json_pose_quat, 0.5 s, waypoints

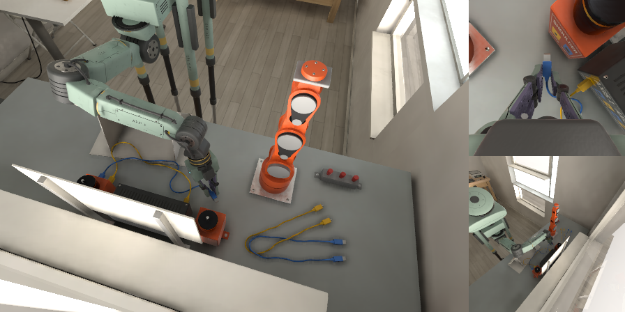R 646 415 78, 19 22 -96, 77 -64 1, 15. Base. Camera 952 566 860, -50 -12 -86, -28 96 3
{"arm": {"position": [0.646, 0.415, 0.078], "rotation": [0.059, -0.895, -0.421, -0.133], "gripper": 0.015}, "base": [0.000, 0.000, 0.000]}

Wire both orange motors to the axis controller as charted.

{"arm": {"position": [0.642, 0.339, 0.093], "rotation": [0.026, -0.982, -0.138, -0.130], "gripper": 0.000}}
